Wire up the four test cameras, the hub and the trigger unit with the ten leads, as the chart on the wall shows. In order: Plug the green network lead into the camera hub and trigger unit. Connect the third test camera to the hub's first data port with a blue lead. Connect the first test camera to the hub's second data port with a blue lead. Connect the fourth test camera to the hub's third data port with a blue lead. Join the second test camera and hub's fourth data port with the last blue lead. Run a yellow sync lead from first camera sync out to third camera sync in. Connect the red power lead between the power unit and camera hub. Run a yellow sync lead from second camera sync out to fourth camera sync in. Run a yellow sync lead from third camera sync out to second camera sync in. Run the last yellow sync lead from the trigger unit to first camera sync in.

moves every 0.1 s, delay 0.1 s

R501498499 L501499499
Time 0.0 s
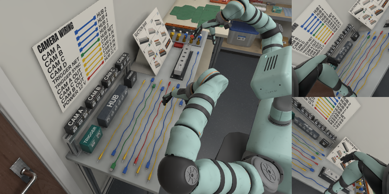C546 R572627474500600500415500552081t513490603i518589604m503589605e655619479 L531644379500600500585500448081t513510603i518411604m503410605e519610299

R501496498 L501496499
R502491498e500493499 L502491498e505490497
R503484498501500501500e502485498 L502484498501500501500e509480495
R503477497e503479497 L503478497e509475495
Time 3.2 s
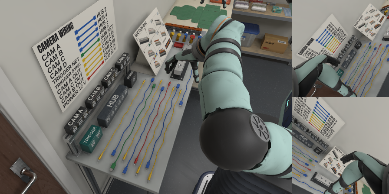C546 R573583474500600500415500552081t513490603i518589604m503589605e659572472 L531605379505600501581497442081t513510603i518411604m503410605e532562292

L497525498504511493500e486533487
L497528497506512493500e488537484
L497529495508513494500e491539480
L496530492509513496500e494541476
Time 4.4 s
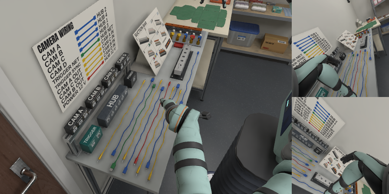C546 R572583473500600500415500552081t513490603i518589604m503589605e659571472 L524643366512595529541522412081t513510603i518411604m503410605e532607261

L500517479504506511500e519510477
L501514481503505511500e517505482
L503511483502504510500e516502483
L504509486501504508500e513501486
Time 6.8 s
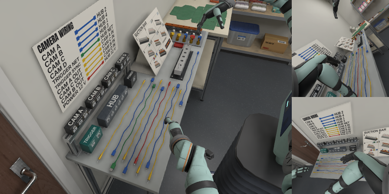C546 R564595438482546413426552543081t513490603i518589604m503590605e660584477 L524654353492593537521538410081t513510603i518411604m503410605e546611245

R497487478433522481500
R495486492430523475500
R493490506427524470500
R491499518426523465500
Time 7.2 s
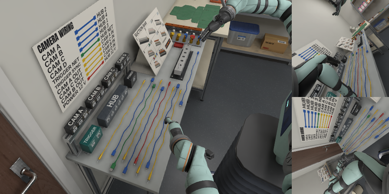C546 R560588431451464421457589486081t513490603i518589604m503590605e664593478 L524654353492593537521538410081t513510603i518411604m503410605e546611245

R491512527426522462500
R494526531426522460500
R499540531427521459500
R504551527431520459500
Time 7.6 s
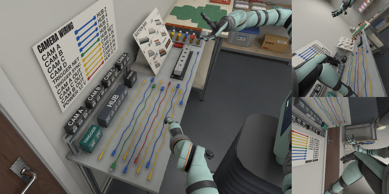C546 R555596445408460501481542411081t513490603i518589604m503590605e671602478 L524654353492593537521538410081t513510603i518411604m503410605e546611245

R511557520434519460500
R518560512438519462500
R523559503443519464500e517510496
R527554495449518466500e515504496
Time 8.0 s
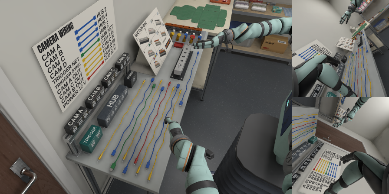C546 R561625454413538532455466417081t513490603i518589604m503590605e679609477 L524653353492593537521538410081t513510603i518411604m503410605e546611245

R528548490456516469500e512503496
R528539487463514473500e510502496
R526531486469512477500e510501497
R523524487476510481500e506502497
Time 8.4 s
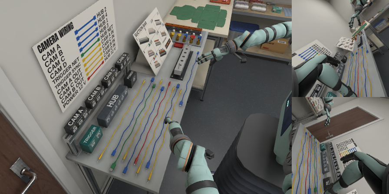C546 R574647449447584508421453461081t513490603i518589604m503590605e685611475 L524653353491593537521538410081t513510603i518411604m503410605e546611245

R517516490483507485500e504502498
R511508492490504491500
R505502496496502496500
hold
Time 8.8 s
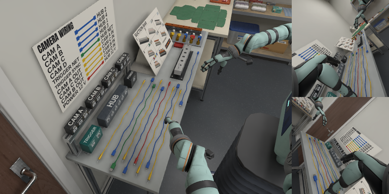C546 R581653445463593492410462479081t513490603i518589604m503590605e688612474 L524654353492593537521538410081t513510603i518411604m503410605e546611245

hold
hold
hold
R502497499
hold
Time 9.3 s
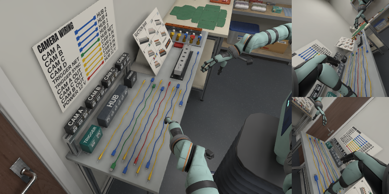C546 R581653445464593492410463479081t513490603i518589604m503590605e688612474 L524653353491593537521538410081t513510603i518411604m503410605e546611245

hold
R501498499
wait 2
Lm500501500
Li498500500m500513500
Li497500500m500540488
